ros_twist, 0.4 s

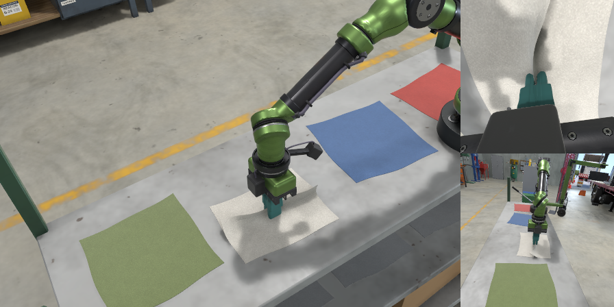R 527 -69 16, 1 0 -100, -1 -100 0, 2. Camera 851 430 724, -32 -66 -67, -86 51 -9

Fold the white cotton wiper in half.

twist: {linear: {x: -0.061, y: 0.004, z: 0.005}, angular: {x: 0.00, y: 0.00, z: 0.00}}
gripper: {position: 0.000}
